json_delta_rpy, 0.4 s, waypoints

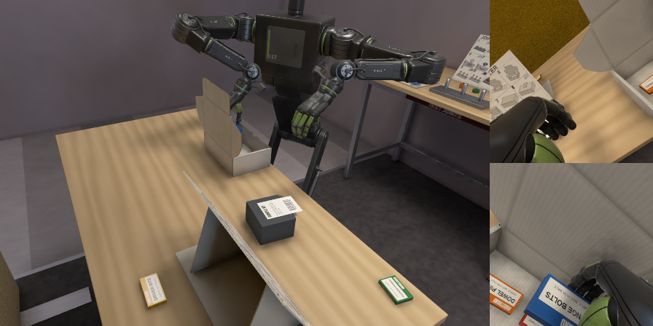R 348 -93 123, -1 1 -100, 88 -47 -1, 51, tips 15 14 124, 21 80 125, 4 80 125, -12 80 122, -28 76 109. L 393 237 213, 0 -1 -100, -87 49 0, 52, tips 15 -13 125, 21 -81 126, 4 -80 125, -13 -81 122, -28 -82 109. Base. Camera 1387 585 729, -73 -42 -53, -52 85 3

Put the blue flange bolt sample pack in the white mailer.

{"right": {"position": {"x": 1.6, "y": -10.9, "z": -51.4}, "rotation": {"roll": 0.5, "pitch": -0.4, "yaw": 0.0}, "grip": 0.38, "thumb": {"thumb_x": 0.3, "thumb_y": 20.9, "thumb_z": -3.9}, "index": {"index_x": -0.4, "index_y": -14.1, "index_z": -2.0}, "middle": {"middle_x": 0.0, "middle_y": -3.3, "middle_z": -0.6}, "ring": {"ring_x": 0.3, "ring_y": -3.5, "ring_z": -0.5}, "little": {"little_x": 0.1, "little_y": -0.1, "little_z": 0.0}}, "left": {"position": {"x": 0.5, "y": 0.1, "z": -0.5}, "thumb": {"thumb_x": 0.0, "thumb_y": -0.1, "thumb_z": 0.0}, "index": {"index_x": 0.0, "index_y": 0.2, "index_z": 0.0}, "middle": {"middle_x": 0.5, "middle_y": -0.7, "middle_z": 0.0}, "little": {"little_x": 0.0, "little_y": -0.2, "little_z": 0.0}}, "base": {"forward": 0.2, "left": 0.1, "turn_left": 0.0}}
